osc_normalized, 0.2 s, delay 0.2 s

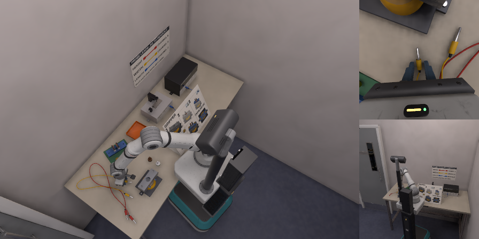R 338 466 13, -4 -3 -100, -58 81 0, 26. Base. Camera -223 582 1592, 35 -38 -85, -70 -71 3

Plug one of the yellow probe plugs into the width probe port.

[0.000, 0.000, -0.002, 0.000, 0.000, 0.000, 0.97, 0.000, 0.000, 0.000]
